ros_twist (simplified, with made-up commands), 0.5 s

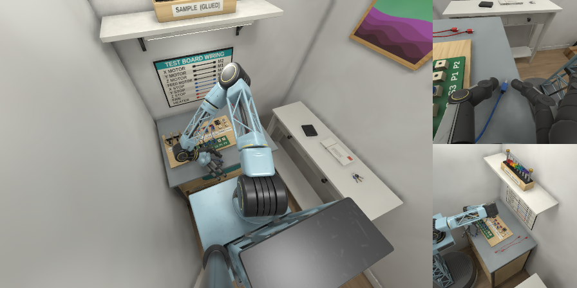R 394 -2 43, -17 -79 -58, -98 22 -2, 25, tips 0 -25 176, 30 125 157, 0 23 178, -30 125 156. Base. Camera 5 179 905, 50 -20 -84, -37 -93 0

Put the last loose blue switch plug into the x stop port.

twist: {linear: {x: -0.001, y: 0.000, z: -0.007}, angular: {x: -0.03, y: 0.00, z: -0.01}}
gripper: {position: 0.026}
thumb: {thumb_x: 0.000, thumb_y: 0.000, thumb_z: 0.000}
index: {index_x: 0.000, index_y: 0.000, index_z: 0.000}
middle: {middle_x: 0.000, middle_y: 0.000, middle_z: 0.000}
ring: {ring_x: 0.000, ring_y: 0.000, ring_z: 0.000}
cmd_vel: {linear: {x: 0.000, y: 0.000}, angular: {z: 0.000}}
